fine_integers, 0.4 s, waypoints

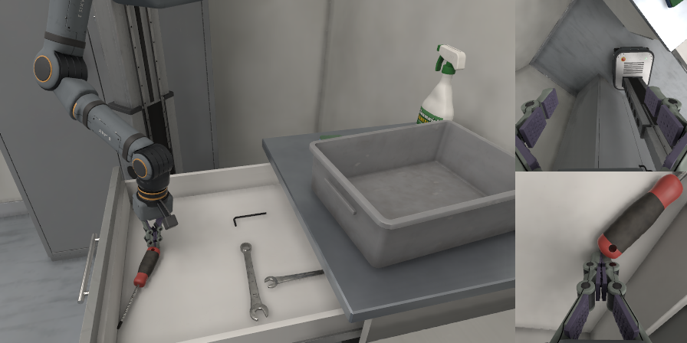R 306 -387 27, -10 -10 -99, -36 -92 13, 0. L 403 337 538, 0 0 -100, 0 -100 0, 106. Camera 858 -794 650, -44 71 -55, 85 53 0
30599,-38710,2703,29675,-5653,-1269,0,40251,33747,53760,-31412,-2,29,10600

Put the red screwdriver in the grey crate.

30655,-38696,3177,29586,-5743,-1020,0,40221,33738,53770,-31411,-2,12,10600
